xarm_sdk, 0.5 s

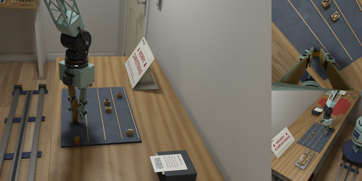R 599 -37 46, 0 0 -100, -8 -100 0, 25. Base. Camera -247 -744 820, 77 40 -51, 50 -86 7
arm.set_servo_cartesian([598.5, -37.1, 46.3, 179.9, 0.2, -4.6])
arm.set_gripper_position(119)
base.move(0.0, 0.0, 0.0)

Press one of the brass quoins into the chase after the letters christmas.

arm.set_servo_cartesian([606.5, -30.2, 69.1, 179.9, 0.1, -3.9])
arm.set_gripper_position(71)
